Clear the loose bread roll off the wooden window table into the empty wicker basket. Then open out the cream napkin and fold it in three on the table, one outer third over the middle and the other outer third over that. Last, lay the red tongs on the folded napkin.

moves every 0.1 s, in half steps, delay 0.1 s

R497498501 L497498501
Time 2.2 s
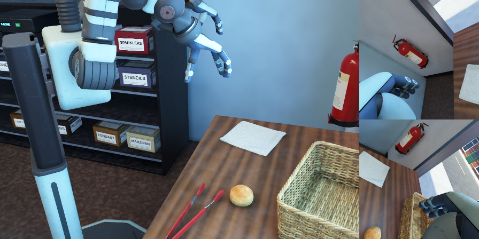C527 R513568443500600500590500543081t513490603i518589604m503590605r489590602e453498475 L522567547499600500409499458081t513510603i518411604m503411605r489410602e440513567

R497502501 L497502501
R497512501e502514501 L495512502e502514501
R495524502e500528500 L495524502e500528500
R495536502e500540500 L497536501e501540498
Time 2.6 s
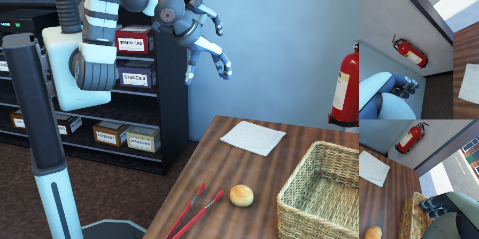C527 R513571443499600500590501543081t513490603i518589604m503590605r489590602e453501475 L522570547499600500409499458081t513510603i518411604m503411605r489410602e440516567

R497544501e504542500 L497544501e502544501
R497552501e509544500 L497552501e505546504
R497546501e506542501 L497546501e504544502
R497538501e502540501 L497540501e502542501
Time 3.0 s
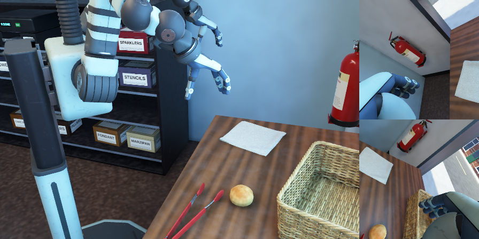C527 R513582443499600500590501543081t513490603i518589604m503590605r489590602e454510475 L522580547499600500409499458081t513510603i518411604m503411605r489410602e441526567

R497536501e500540500 L495538502e500540500
R496538500e502540501 L495540502e500542500
R496540500e503542499 L496540500e503544499
R497540501e502542501 L497540501e503544499
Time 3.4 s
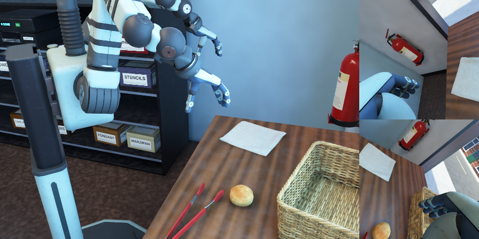C527 R513589443500600500590501543081t513490603i518589604m503590605r489590602e454517475 L522588547499600500409499458081t513510603i518411604m503411605r489410602e441532567

R499540502e502542501 L497540501e501542498
R497538501e500542500 L497538501e501542498
R496536500e500542500 L497536501e501542498
R496536500e502542501 L496538500e501542498
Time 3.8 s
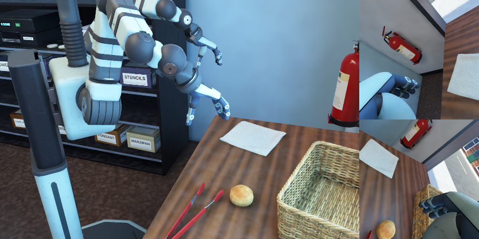C527 R513599443499600500590501543081t513490603i518589604m503590605r489590602e454528475 L522598547499600500409499458081t513510603i518411604m503411605r489410602e441544567

R497540501e502542501 L496540500e502542501
R499536502e500540500 L497536501e501542498
R497528501e496540500 L499528502e500540496
R497514501e497526501 L497514501e500526496
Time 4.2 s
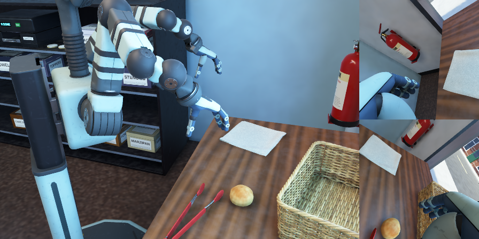C527 R513607443499600500590501543081t513490603i518589604m503590605r489590602e454537475 L522606547499600500409499458081t513510603i518411604m503411605r489410602e441552567

Le501508498
R495498502
hold
R497500501
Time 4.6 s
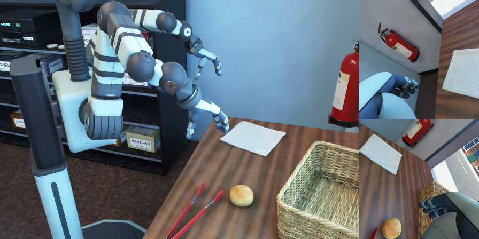C527 R513608443500600500590501543081t513490603i518589604m503590605r489590602e453538475 L522606547499600500409499458081t513510603i518411604m503411605r489410602e441553567

hold
R508514501500498500500e526508501 L485504509500506500500t500499500r500503500
R529540500500496500500e563518498 L461514522500518500500t500493502i500504501m500502500
R544558500500494500500e576522486 L445520534501526498500t500499500i500501500m500501500r500501500
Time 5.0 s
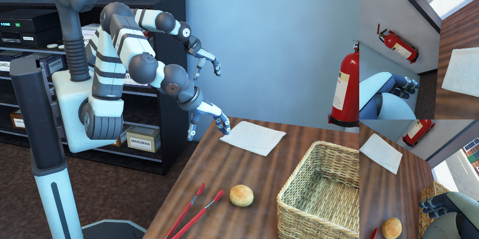C527 R516612443499600500590501545081t513490603i518589604m503590605r489590602e459540475 L518608549499600500407499463081t513508604i518412605m503411605r490412602e438552573

R549562503499494497500 L441520537499528497500t500498501i500503501m500504500r500503500
R548564500499494497500 L440520536498528499500t500497500i500505500m500505500r500505500
R545564498500492500500 L439520534500528500500m500505500
R547562499500492500500 L439520532500526500500t500495500i500504500m500505500r500505500
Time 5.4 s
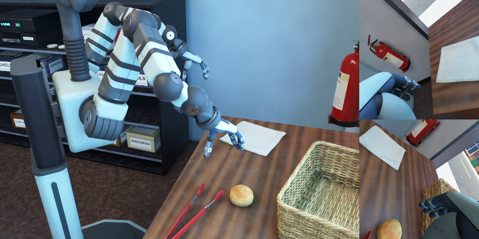C527 R527626444499600500587501549081t513490603i518589604m503590605r489590602e474545470 L506612556500600500401500484074t513504605i518419605m503416605r490417602e428552592

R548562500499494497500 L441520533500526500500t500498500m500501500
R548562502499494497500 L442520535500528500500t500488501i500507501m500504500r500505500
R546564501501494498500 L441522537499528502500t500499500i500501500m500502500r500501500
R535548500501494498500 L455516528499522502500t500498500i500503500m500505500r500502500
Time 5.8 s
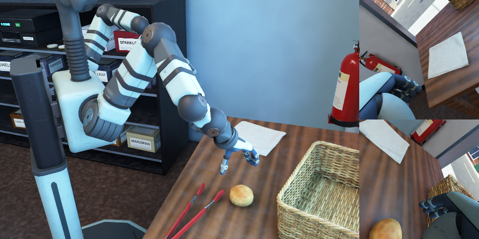C527 R537638444500600500585500553081t513490603i518589604m503590605r489590602e483551465 L495616563501600500400501502063t513497605i518423606m503420605r490421602e419556604

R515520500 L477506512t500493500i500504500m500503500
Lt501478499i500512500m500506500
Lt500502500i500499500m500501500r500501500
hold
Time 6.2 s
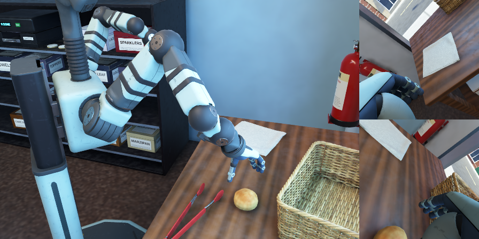C527 R540643444500600500584500555081t513490603i518589604m503590605r489590602e488555462 L491618565500600500400500509046t513486605i518430606m504425605r490423602e413559610

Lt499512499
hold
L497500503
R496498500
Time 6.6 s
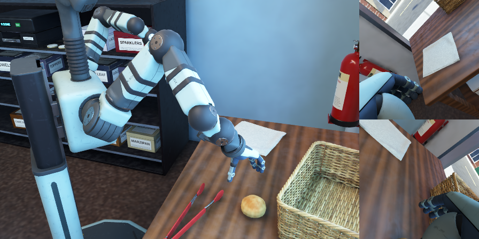C527 R540643444500600500584500555081t513490603i518589604m503590605r489590602e488555462 L491618565500600500400500509061t512498604i518423606m504424605r490423602e413559610

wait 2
R497498501 L497498501
R499500497
R508510482
R517522464500498500500
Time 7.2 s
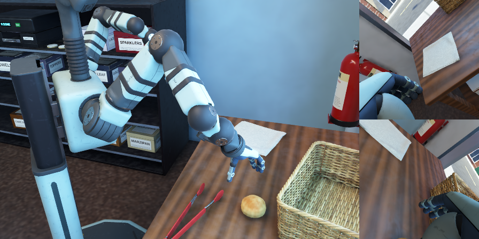C527 R540643443500600500584500555081t513490603i518589604m503590605r489590602e489556461 L491618566500600500400500509062t512498604i518423606m504424605r490423602e413559610

R521530454500496500500
R520532456500496500500e529536460
R514532469
R508536482498498499500
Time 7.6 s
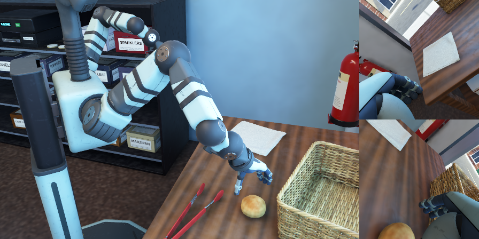C527 R545650434500600500582500557081t513490603i518589604m503590605r489590602e494563452 L491618565500600500400500509062t512498604i518423606m504424605r490423602e413559610

R501538492
R498540499
R497542501
R496540498
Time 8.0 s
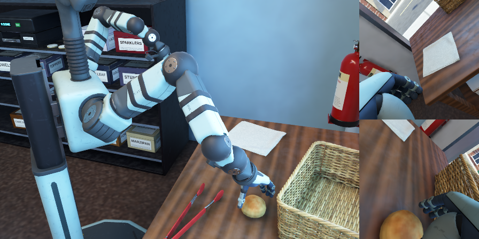C527 R546659432500600500582500558081t513490603i518589604m503590605r489590602e498568449 L491618566500600500400500509062t512498604i518423606m504424605r490423602e413559610

R497522501
R497506501
hold
hold
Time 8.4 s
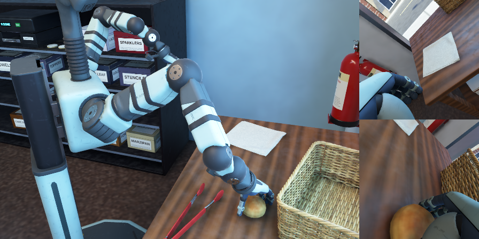C527 R546663432500600500582500558081t513490603i518589604m503590605r489590602e499570448 L491618566500600500400500509062t512498604i518423606m504424605r490423602e413559610

Rt500502501i500498501m500498500r500498500
Rt500505501i500495501m500495500r500495500
Rt500508501i500492501m500492500r500492500
Rt500507500i500491500m500490500r500490500
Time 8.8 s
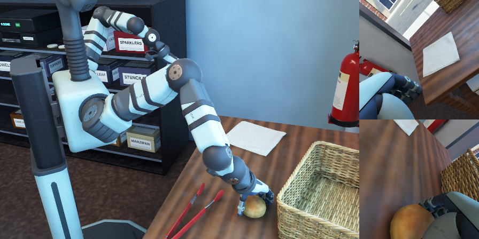C527 R546663432500600500582500558077t513495604i518583606m503585605r490585602e499570448 L491618566500600500400500509062t512498604i518423606m504424605r490423602e413559610

Rt500505500i500496500m500495500r500495500
Rt500505500i500496500m500495500r500495500
Rt500508501i500496500m500498500r500494500
Rt501522500i500488501m500494500
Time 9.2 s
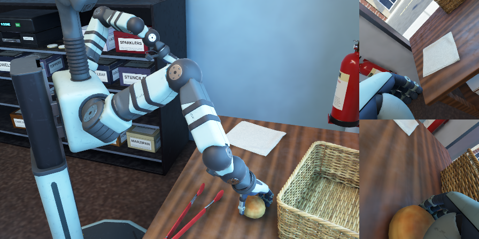C527 R546663432500600500582500558064t513501604i518578605m503578605r490576602e499570448 L491618566500600500400500509062t512498604i518423606m504424605r490423602e413559610

Rt502534496i499480499m500490499r500496500
Rt502529495r500496500
Rt501518496m500491499r500494500
Rt500510497i500488498m500491499r500491500
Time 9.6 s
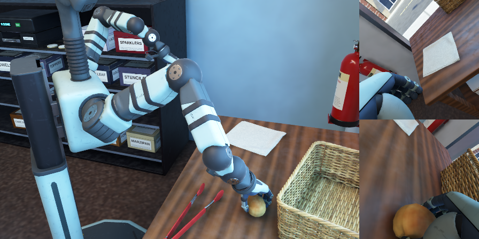C527 R546663432500600500582500558037t514520604i517569605m504570605r490571602e499570448 L491618566500600500400500509062t512498604i518423606m504424605r490423602e413559610

Rt500505499i501490499m500493500r500490500
Rt499504499i501493499r500492500
Rt499504500i500495500m500497500
Rt499504500i500496500m500498500
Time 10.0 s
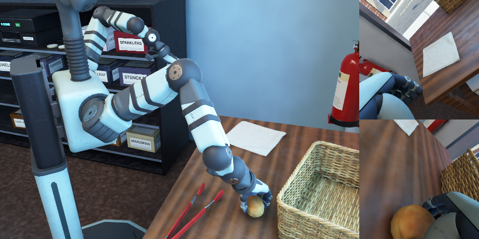C527 R546663432500600500582500558042t513512604i518567605m503566605r490564603e499570448 L491618566500600500400500509062t512498604i518423606m504424605r490423602e413559610

Rt499505500m500499500
Rt500506499i500496500
Rt500506499
Ri500496500
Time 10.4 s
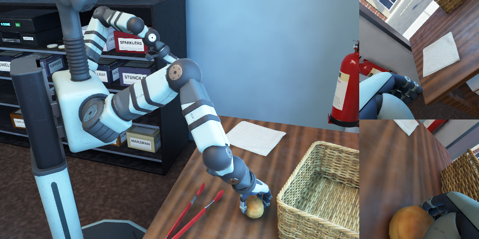C527 R546663432500600500582500558047t513508605i518568605m503567605r489564603e499570448 L491618566500600500400500509062t512498604i518423606m504424605r490423602e413559610

Ri500496500
Rt500507500m500499500
Ri500497500
hold
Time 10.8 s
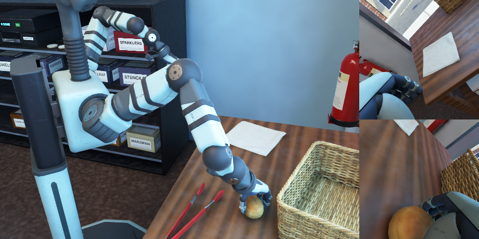C527 R546663432500600500582500558049t513506604i518568606m503567605r489563603e499570448 L491618566500600500400500509062t512498604i518423606m504424605r490423602e413559610

R497496501
R495468502
R491434505
R489416504500504500500
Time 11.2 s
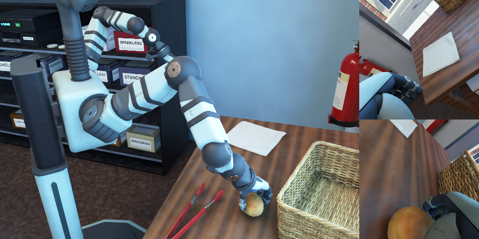C527 R546657432500600500582500558050t513506604i518569606m503567605r489563603e496566450 L491618565500600500400500509062t512498604i518423606m504424605r490423602e413559610

R492412503500510500500
R497412501500520500500
R502412501502530501500
R505414498502534501500
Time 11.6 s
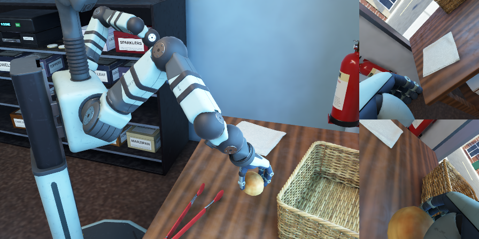C527 R545640433500600500588500548050t513506604i518569606m503567605r489563603e490558454 L491618566500600500400500509062t512498604i518423606m504424605r490423602e413559610

R509418495500536500500
R516432490502534501500
R527446484501534503500
R539466476503534503500
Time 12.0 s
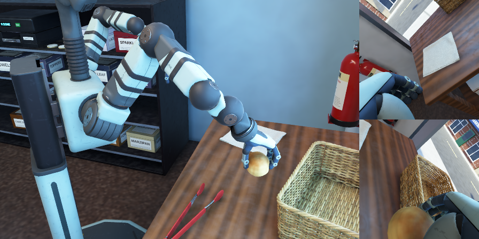C527 R549623430499600501598501520050t513506604i518569606m503567605r489563603e482550462 L491618566500600500400500509062t512498604i518423606m504424605r490423602e413559610

R548482471505534502500
R553494465507534503500
R557500462507534503500
R559502463507536503500
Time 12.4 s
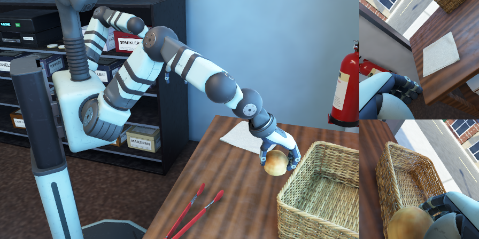C527 R561621424497600506600504495050t513506604i518569606m503567605r489563603e486554458 L491618566500600500400500509062t512498604i518423606m504424605r490423602e413559610

R559502463507536503500
R559502463506534501500
R559502463506534501500
R558500465508534501500
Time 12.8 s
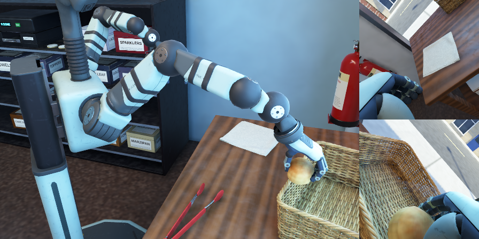C527 R575622416497599513595507469050t513506604i518569606m503567605r489563603e492561449 L491618566500600500400500509062t512498604i518423606m504424605r490423602e413559610

R558502465509534500500
R558502465507534499500
R557500466505532498500
R538498475505524498500
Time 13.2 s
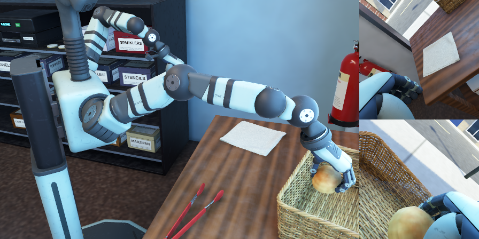C527 R586623409499598519586510449050t513506604i518569606m503567605r489563603e497571441 L491618566500600500400500509062t512498604i518423606m504424605r490423602e413559610

hold
hold
R494492504
hold
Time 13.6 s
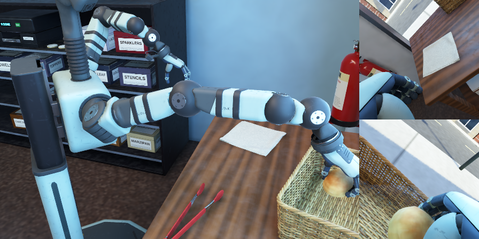C527 R590623407501598521582511443050t513506604i518569606m503567605r489563603e500580436 L491618566500600500400500509062t512498604i518423606m504424605r490423602e413559610

hold
hold
R496500500
hold
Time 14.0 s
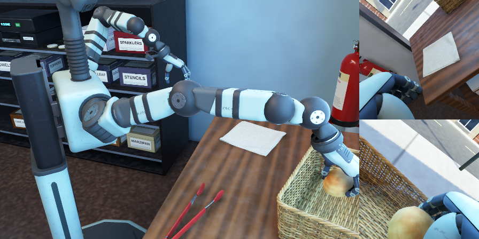C527 R590623407501598520582511443050t513506604i518569606m503567605r489563603e500580436 L491618565500600500400500509062t512498604i518423606m504424605r490423602e413559610

hold
hold
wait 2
R497534503
R497570503
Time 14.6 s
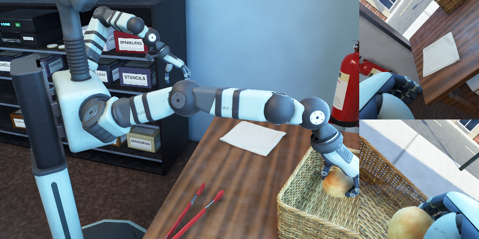C527 R590626407501598520582511443050t513506604i518569606m503567605r489563603e500580437 L491618566500600500400500509062t512498604i518423606m504424605r490423602e413559610

R497586501
R497582501498500499500
R496584500
R496578500
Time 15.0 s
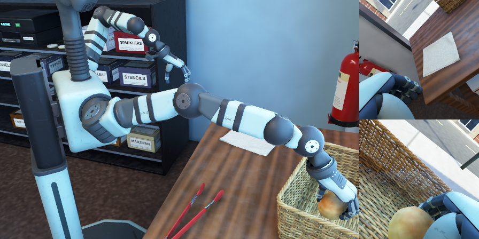C527 R590645407501598520582510443050t513506604i518569606m503567605r489563603e503584439 L491618566500600500400500509062t512498604i518423606m504424605r490423602e413559610

R494572499
R496556500
R497544501
R497532501
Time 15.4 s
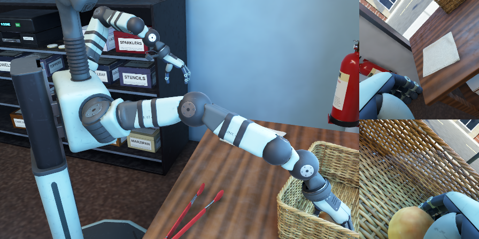C527 R590658407501598520582511443050t513506604i518569606m503567605r489563603e505589439 L491618566500600500400500509062t512498604i518423606m504424605r490423602e413559610

R497516501
hold
hold
hold
hold
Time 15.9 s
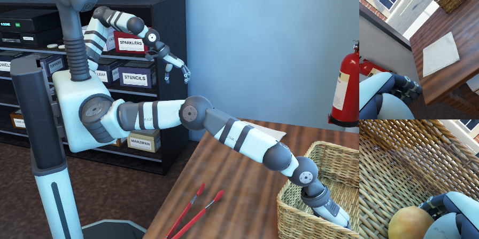C527 R590662407501598520582510443050t513506604i518569606m503567605r489563603e506592439 L491618566500600500400500509062t512498604i518423606m504424605r490423602e413559610

hold
hold
R495496502
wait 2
R497498501
hold
Rt499503501i500501500m500503500r500503500
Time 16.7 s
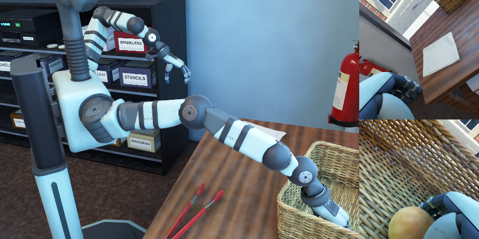C527 R590661407501598520582510443050t513506604i518569606m503567605r489563603e506592439 L491618566500600500400500509062t512498604i518423606m504424605r490423602e413559610

Rt499494501i500510501m500512501r500514501
Rt499489500i500513500m500517500r500519499
Rt500490499i500511499m500514499r500517499
Rt500493499i500509498r500511499
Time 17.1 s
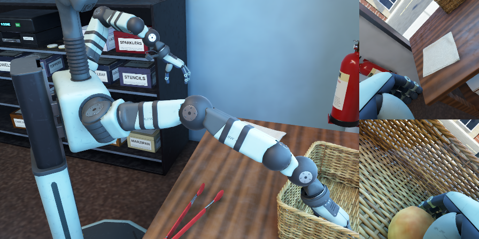C527 R590661407501598520582511443073t512496605i518580606m503582606r489579603e506592439 L491618566500600500400500509062t512498604i518423606m504424605r490423602e413559610

Rt500498499i500505499
Ri500502500r500501500
Rt500501500
Rm500499500
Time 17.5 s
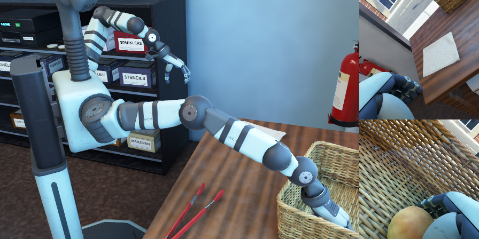C527 R590662407501598520582511443081t512492604i518587605m503587605r489587602e506592439 L491618566500600500400500509062t512498604i518423606m504424605r490423602e413559610

Ri500499500
hold
hold
R497452501
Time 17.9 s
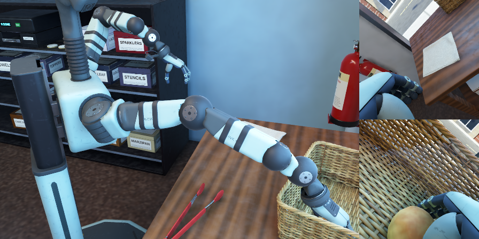C527 R590662407501598520582511443081t512493604i518586605m503586605r489586602e506592439 L491618566500600500400500509062t512498604i518423606m504424605r490423602e413559610

R497408501
R496388505
R494390504
R496396505
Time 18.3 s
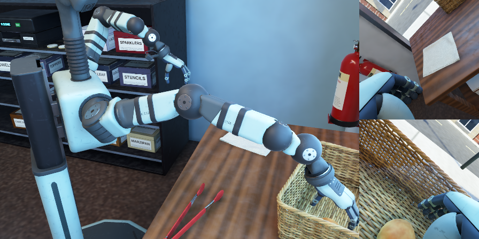C527 R590640407502598520582510443081t512493604i518586605m503586605r489586602e502582439 L491618566500600500400500509062t512498604i518423606m504424605r490423602e413559610

R497404512
R491424535497500501500
R484448561493498501500
R478470587491498500500e491444588
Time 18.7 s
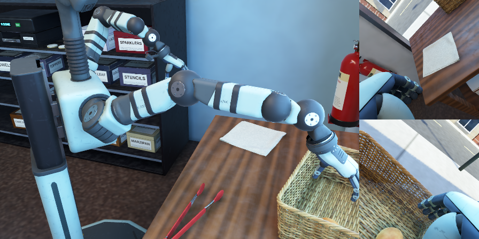C527 R588624414501598518582509444081t512493604i518586605m503586605r489586602e499571445 L491618565500600500400500509062t512498604i518423606m504424605r490423602e413559610

R474488600491498500500e490454605
R472496606491498500500e485462612
R472498606490498502500
R473498604488498501500
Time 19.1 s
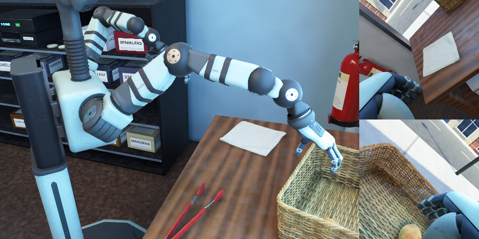C527 R583623433501599512583506444081t512493604i518586605m503586605r489586602e496564463 L491618566500600500400500509062t512498604i518423606m504424605r490423602e413559610

R473498604489498500500
R474502607491498500500
R476506606493496501500
R477512604493498501500m500501500
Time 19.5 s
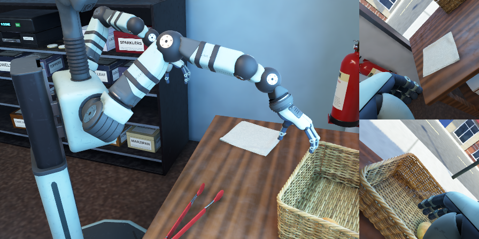C527 R577624458501600503584501445081t512493604i518586605m503586605r489586602e488560488 L491618566500600500400500509062t512498604i518423606m504424605r490423602e413559610

R478518602495498502500m501500500
R481526601497498501500t500499500i500501500m500501500r500501500
R483528591498498499500
R489516554e488506521
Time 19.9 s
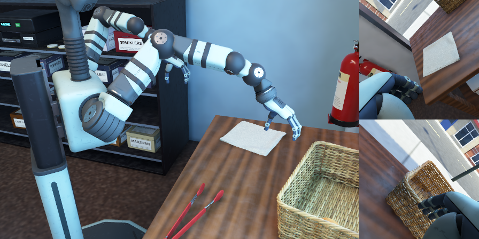C527 R573629478500600500584500446081t512492604i518587605m503586605r489587603e483562499 L491618566500600500400500509062t512498604i518423606m504424605r490423602e413559610

R496504518e498488486
Re504480467
Re507480461
Re509482460
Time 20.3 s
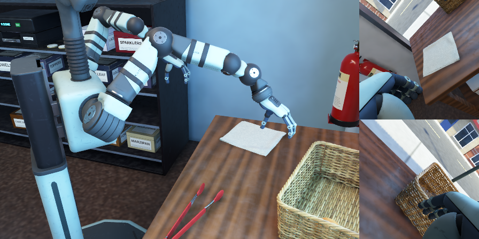C527 R573630482500600500585500447081t512492604i518587605m503587605r489587603e481559497 L491618566500600500400500509062t512498604i518423606m504424605r490423602e413559610

Re511486461
R497500501t500501500i500499500r500499500e511490461
R491512529t500499500i500501500m500501500r500501500e510502487
R487526569500498500500t500501500i500499500m500499500r500499500
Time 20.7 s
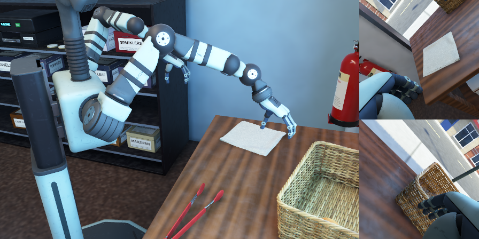C527 R572631485500600500585500447081t512492604i518587605m503587605r489587603e482556490 L491618566500600500400500509062t512498604i518423606m504424605r490423602e413559610

R486538595t500499500i500501500m500501500r500501500
R485542601500498500500t500501500i500499500m500499500r500499500
R484540598500498500500t500498499i500502499m500502500r500502500
R484538594500498500500t500501500i500499500m500499500r500499500
